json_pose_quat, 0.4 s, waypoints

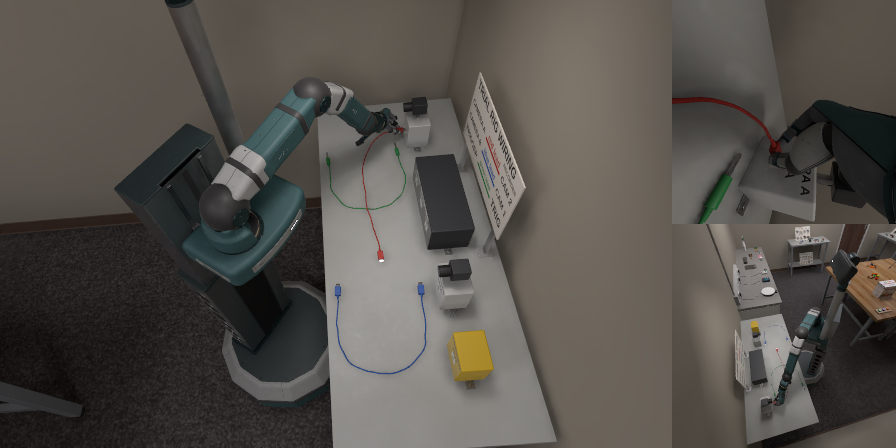R 142 736 918, 51 42 -75, -56 83 8, 4, tips 15 32 124, 16 58 126, 7 45 63. Base. Camera 615 -296 2024, -34 43 -84, 84 54 -6
{"arm": {"position": [0.142, 0.736, 0.918], "rotation": [0.326, -0.260, 0.898, 0.141], "gripper": 0.004, "thumb": [0.015, 0.032, 0.124], "index": [0.016, 0.058, 0.126], "middle": [0.007, 0.045, 0.063]}, "base": [0.000, 0.000, 0.000]}

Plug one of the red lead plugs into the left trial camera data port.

{"arm": {"position": [0.144, 0.737, 0.918], "rotation": [0.334, -0.268, 0.893, 0.140], "gripper": 0.000, "thumb": [0.022, 0.063, 0.110], "index": [0.022, 0.027, 0.110], "middle": [0.006, 0.044, 0.063]}}
